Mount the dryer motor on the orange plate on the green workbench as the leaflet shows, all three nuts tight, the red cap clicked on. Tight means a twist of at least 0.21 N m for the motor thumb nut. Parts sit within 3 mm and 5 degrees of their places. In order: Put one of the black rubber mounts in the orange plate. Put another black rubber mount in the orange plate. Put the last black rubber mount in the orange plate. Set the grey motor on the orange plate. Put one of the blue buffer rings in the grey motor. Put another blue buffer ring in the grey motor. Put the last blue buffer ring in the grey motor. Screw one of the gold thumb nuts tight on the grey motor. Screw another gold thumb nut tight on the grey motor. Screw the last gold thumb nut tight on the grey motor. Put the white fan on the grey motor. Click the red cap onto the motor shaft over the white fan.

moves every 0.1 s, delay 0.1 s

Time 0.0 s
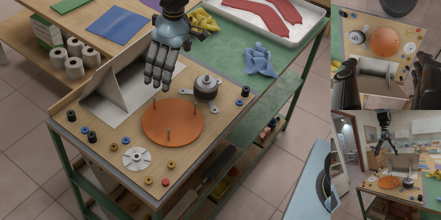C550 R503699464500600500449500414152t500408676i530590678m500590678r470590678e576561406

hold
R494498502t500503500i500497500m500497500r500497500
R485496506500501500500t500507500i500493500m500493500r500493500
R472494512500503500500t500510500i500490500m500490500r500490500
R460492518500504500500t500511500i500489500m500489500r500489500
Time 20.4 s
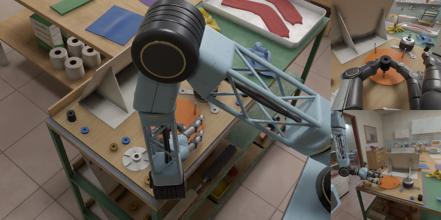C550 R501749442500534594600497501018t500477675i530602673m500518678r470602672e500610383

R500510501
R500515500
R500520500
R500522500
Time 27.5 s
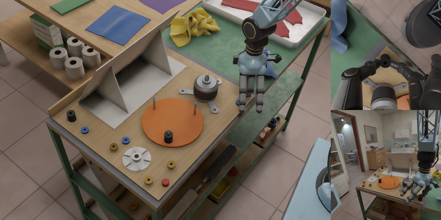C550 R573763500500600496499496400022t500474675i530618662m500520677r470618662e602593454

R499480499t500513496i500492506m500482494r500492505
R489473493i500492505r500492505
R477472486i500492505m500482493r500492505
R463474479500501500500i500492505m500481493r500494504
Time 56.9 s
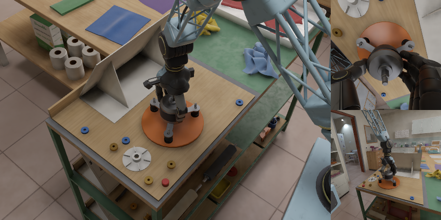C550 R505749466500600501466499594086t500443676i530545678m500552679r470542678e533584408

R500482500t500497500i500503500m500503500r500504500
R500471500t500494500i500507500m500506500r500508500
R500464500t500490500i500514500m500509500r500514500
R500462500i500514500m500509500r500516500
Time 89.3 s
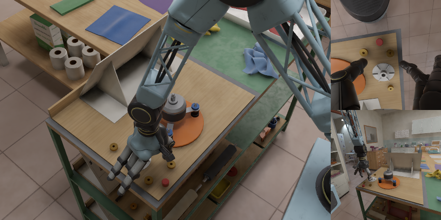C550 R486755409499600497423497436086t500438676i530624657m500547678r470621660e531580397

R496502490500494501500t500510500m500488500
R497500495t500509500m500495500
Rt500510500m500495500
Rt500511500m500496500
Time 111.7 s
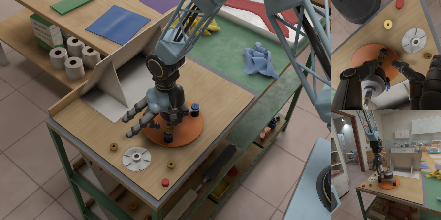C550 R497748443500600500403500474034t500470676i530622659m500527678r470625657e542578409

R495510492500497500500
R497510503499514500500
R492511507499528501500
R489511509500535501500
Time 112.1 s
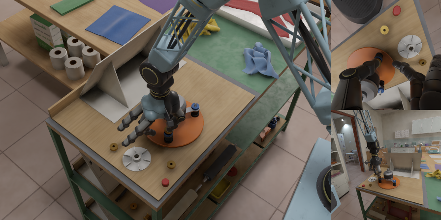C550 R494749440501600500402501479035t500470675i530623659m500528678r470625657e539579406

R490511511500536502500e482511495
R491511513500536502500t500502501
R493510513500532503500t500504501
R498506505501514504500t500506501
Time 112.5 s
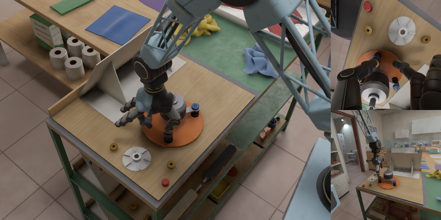C550 R491749445504600499405504530041t500463676i530623659m500528678r470625657e531582401

R503503497501496504500t500509500
R504498495501491504500t500510500
R504495496500490503500t500509499
R514495498500475502500t500504499
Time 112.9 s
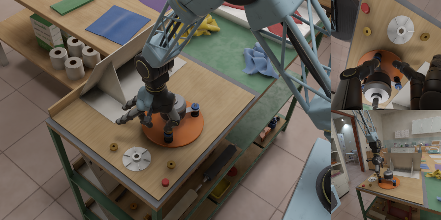C550 R492748444502600500404502528035t500470677i530623659m500528678r470625657e532581400

R525498498500460501500t500499499
R521500499500468501500t500497500
R508500500500486501500
hold
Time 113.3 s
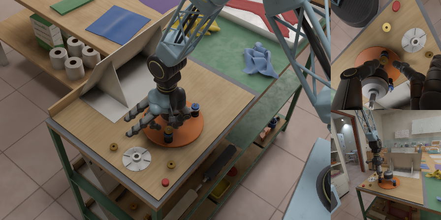C550 R499747443500600500401500486034t500471676i530623659m500528678r470625657e541577406

hold
hold
hold
hold
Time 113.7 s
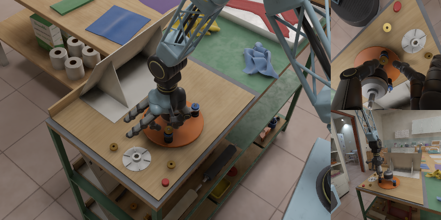C550 R499747443500600500401500485035t500470676i530623659m500528678r470625657e541577406

R492501492500489500500
R485503486500479500500
R487508488500484500500
R494511496500497500500
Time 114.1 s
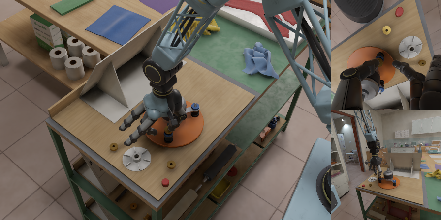C550 R495748440500600500406500467035t500470676i530623659m500528678r470625657e541577406

R495511503500514500500
R491512506499528501500
R488512508499534501500t500499501
R490512510500535502500
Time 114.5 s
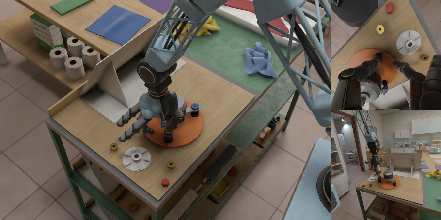C550 R493749441502600500400502492038t500467675i530623659m500528678r470625657e536579404

R491512512501536503500t500503501
R493511512501532504500t500506501
R497507505500515504500t500509500
R501503497501497505500t500512500
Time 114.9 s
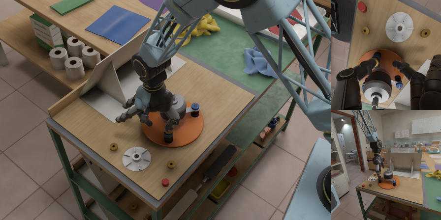C550 R491749446504600499407504537044t500461677i530623659m500528678r470625657e530583400

R502498494501491505500t500513499
R501494494501489504500t500513499
R505494493500475503500t500505499
R509497489500459502500t500498499e518491509
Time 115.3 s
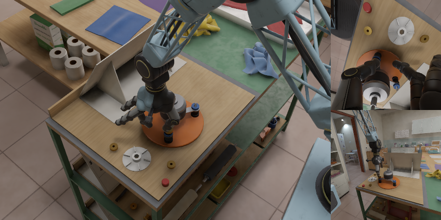C550 R492747444501600500402501522032t500473676i530623659m500528678r470625657e533580401

R509501490500458501500t500496500
R504503492500467500500t500496500
R501507496500481500500
R500511499500496500500
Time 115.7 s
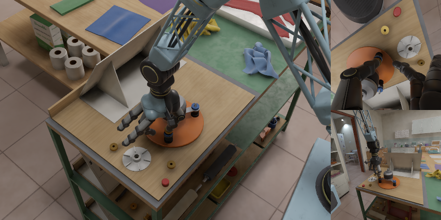C550 R495748440500600500405500467034t500471676i530623659m500528678r470625657e539578405

R496511503500514500500
R491512506499528500500t500498501
R489512508499535501500
R490512509500536502500
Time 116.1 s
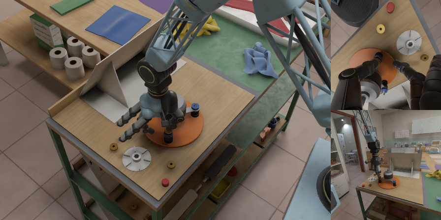C550 R493749442502600500400502491037t500468675i530623659m500528678r470625657e536580404

R491511511501536503500
R493510510501533503500t500504501
R497507503500515504500t500507501
R501502494500497504500t500510500
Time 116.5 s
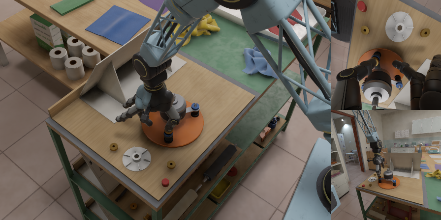C550 R491749446504600499407504537043t500462676i530623659m500528678r470625657e530582400

R502498492501492504500t500511500
R503494494501490503500t500510499
R513494498500476502500t500506499
R525498499500461501500t500499499
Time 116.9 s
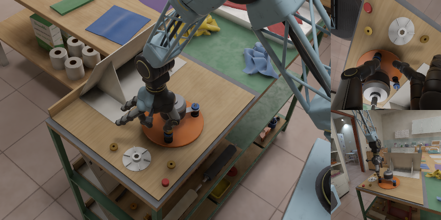C550 R492747444501600500402501521032t500472676i530623659m500528678r470625657e533580400

R520501499500468501500t500497500
R508500499500486501500t500496500
hold
hold
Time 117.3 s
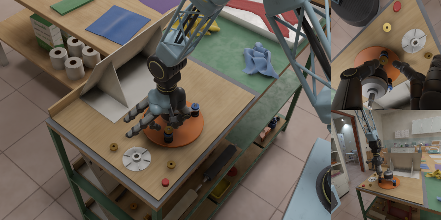C550 R499747443500600501401500485034t500471676i530623659m500528678r470625657e541577406

hold
hold
R491502492500489500500
R485504486500479500500
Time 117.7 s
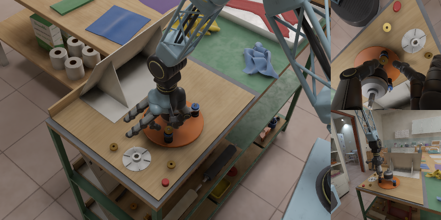C550 R499747443500600500401500484035t500470676i530623659m500528678r470625657e541577406

R488508489500484500500
R495512496500497500500
R495512502499514500500
R490513506499527501500e482512497
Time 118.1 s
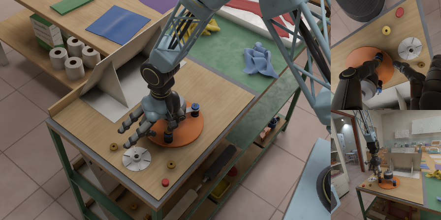C550 R495749440501600501405501469035t500470675i530623659m500528678r470625657e539578406

R488513508499534501500e482512495
R489513509500536502500
R491513511500536503500t500504501
R492512510501532504500t500507501
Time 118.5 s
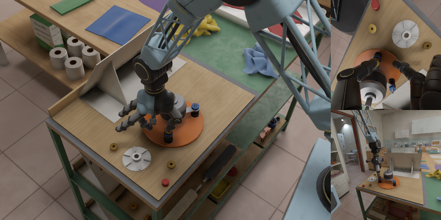C550 R492749444504600500402504518042t500463676i530623659m500528678r470625657e532582401

R497508502501515505500t500510500
R501503494501497505500t500513500
R502499491501491505500t500514499
R502495493500490504500t500512499
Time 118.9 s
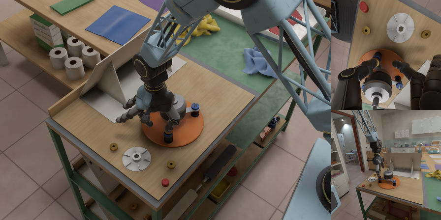C550 R492749445503600499405503531038t500467677i530623659m500528678r470625657e530582399

R505495492500476503500t500508499
R509497489500460502500t500499499
R508501489500458501500t500495500
R504503493500466501500
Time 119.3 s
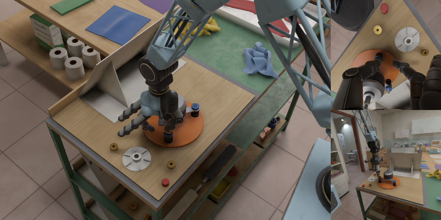C550 R494747441501600500401501489030t500475676i530623659m500528678r470625657e537578402

R502507497500481500500
R501511500500496500500
R496511502499514500500t500498500
R491512505499529501500t500497501
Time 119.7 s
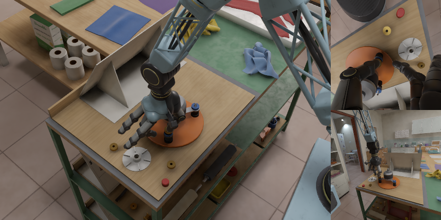C550 R495749440501600501405501468033t500472675i530623659m500528678r470625657e539578405

R489512508499535501500
R489512509500536502500t500499502
R491512511500536502500
R493511511500533503500
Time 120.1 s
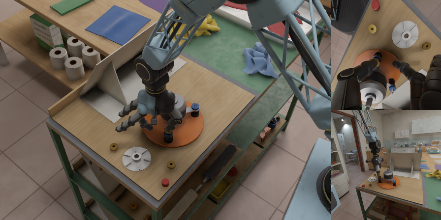C550 R492749444503600500402503517040t500465676i530623659m500528678r470625657e533581402

R497507503501515504500t500506501e497502501
R502503495501497504500t500509500e507495502
R503499493501491504500t500510500e512492503
R504495495500491503500t500509500
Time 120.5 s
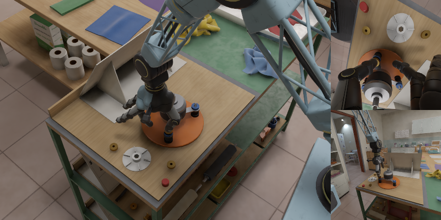C550 R492749445503600500405503531038t500466677i530623659m500528678r470625657e531582399

R512495497500477503500
R522498496500460502500t500500499
R519500498500467501500t500497499
R508500500500486500500
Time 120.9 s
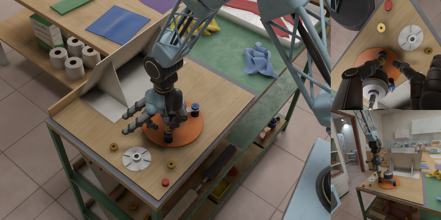C550 R498747443500600500400500490033t500472676i530623659m500528678r470625657e538578404

hold
hold
hold
hold
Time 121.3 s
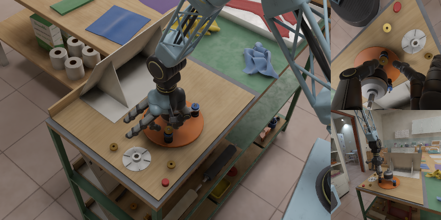C550 R499747443500600500401500485035t500469676i530623659m500528678r470625657e540577405

R500494495500497500500t500499500m500501500
R502491489499491501500t500498500m500502500
R504502475499480501500
R505518463499471501500
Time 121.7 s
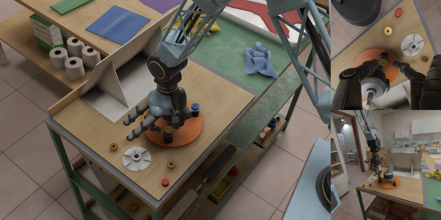C550 R500745440499600500403499475037t500468676i530623659m500529678r470625657e543575404

R505524458499468501500
R505521462499471502500
R505514472499478502500
R503509482499486501500
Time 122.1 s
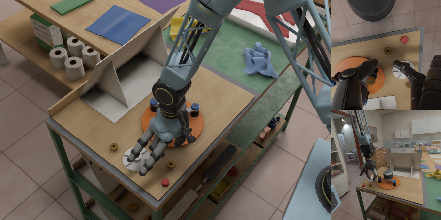C550 R502754423498600498423497436039t500467676i530623659m500530678r470625657e541577406

R501504492
hold
hold
R500500500500500500500
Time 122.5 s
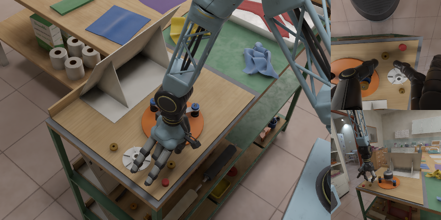C550 R502756420498600498428497430039t500467676i530623659m500530678r470625657e540578406

hold
hold
hold
R501507499
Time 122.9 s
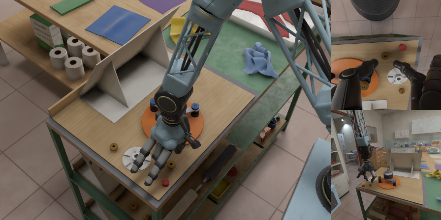C550 R502756420498600498429497430039t500467676i530623659m500530678r470625657e540578406

R501515498
R501521498
R500522498
R501517499
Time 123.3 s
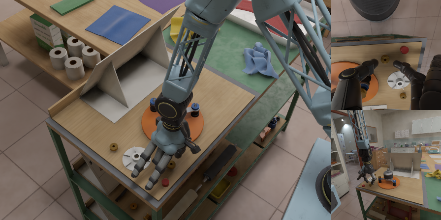C550 R503763420498600497429497430039t500467676i530623659m500530678r470625657e536582408

R501511500
R501506501
hold
hold
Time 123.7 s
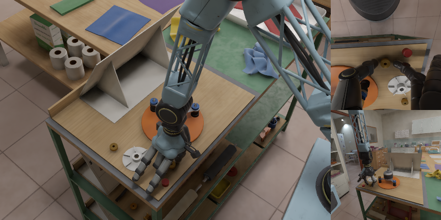C550 R503767419498600498429497430039t500468676i530623659m500530678r470625657e532586410

hold
Rt500501500i500502498m500498500
Rt500505500m500495500
hold
Ri500502498m500495500
Rt500505500m500495500
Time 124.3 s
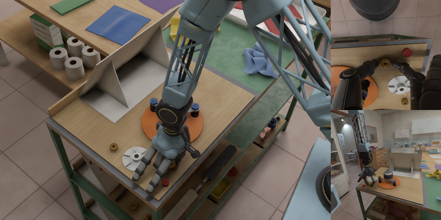C550 R503767420498600498429497430033t500471676i530622659m500527678r470625657e532586410

Rt500505500m500495500
Rm500495500
Rt500499500m500495500
Rt500502499i500502498m500495498r500499501
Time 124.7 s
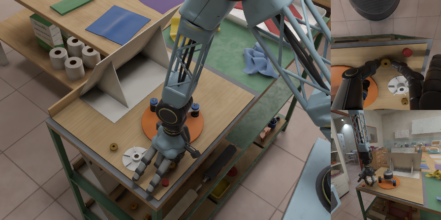C550 R503767420498600498429497430024t500475676i530622660m500522678r470625657e532586410

Rt500506498i500499501m500490496r500493506
R500498500t500511496i500495504m500487494
R499489500i500492506r500493506
R499480500i500491507m500488496r500492506
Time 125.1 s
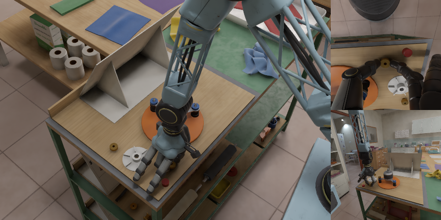C550 R503767420498600498429497430022t500474676i530620661m500520677r470620661e533586410

R500473500t500510497i500492506m500487496r500492506
R501469501i500492505r500492506
R499466503i500496503r500492505
R496464506i500497502m500486495r500492505e525478487
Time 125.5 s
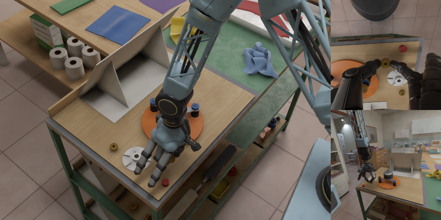C550 R503756420498600498429497430022t500476675i530610669m500521678r470612667e540578406

R494463510i500496502r500493504e524480487
R492463514t500508498i500499501r500493504e523483491
R486467523i500499500r500494503e517490498
R479474534499501500500i500498501r500495503e509498506
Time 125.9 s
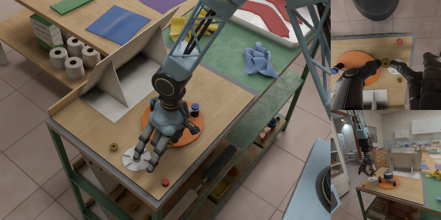C550 R501740424498600498429497430022t500476675i530605672m500521678r470603672e551569401

R476487546i500498501r500496502e499509517
R477498553500501500500t500509497i500496502r500496501e492516526
R481502556r500498500
R487502557501501500500r500498501
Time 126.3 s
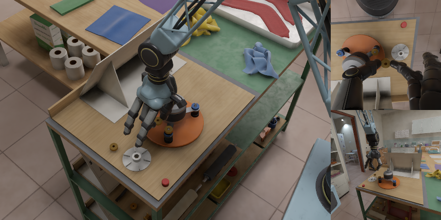C550 R491734441498600497428496431022t500476675i530604672m500521678r470597676e552572408

R495501558i500497501r500499501
R500501558500501501500
R503501554500501501500i500497501
R503501546i500496502r500499500
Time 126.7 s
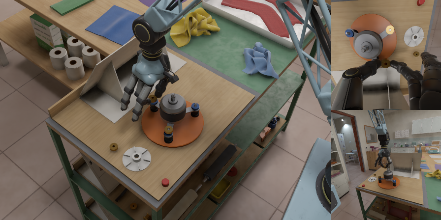C550 R488734466498600497427496432022t500476675i530599674m500521678r470595676e551580420

R502506529
R501510513501501500500
R500508504
hold
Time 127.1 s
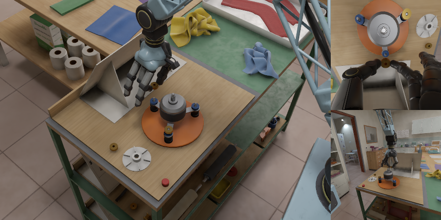C550 R489737480498600497426496432022t500476675i530596676m500521678r470594676e551585428

hold
hold
hold
hold
hold
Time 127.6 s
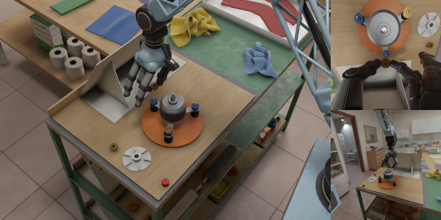C550 R488737480498600498426497433022t500476675i530595676m500521678r470594676e551585428

R499508499
R498516498
R498522498
R499521499
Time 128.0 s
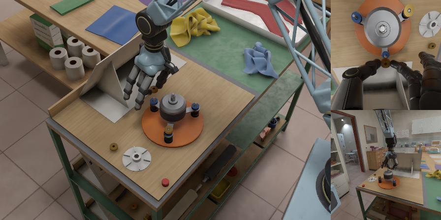C550 R488742479498600497426497433022t500476675i530595676m500521678r470594676e549587429

R500517499
R500511500
R500508499
R500507499
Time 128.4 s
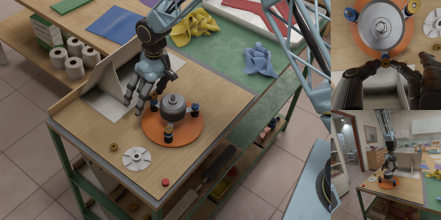C550 R488749479498600497426497433022t500476675i530595676m500521678r470594676e547591432

R500504500
hold
Ri500499500
hold
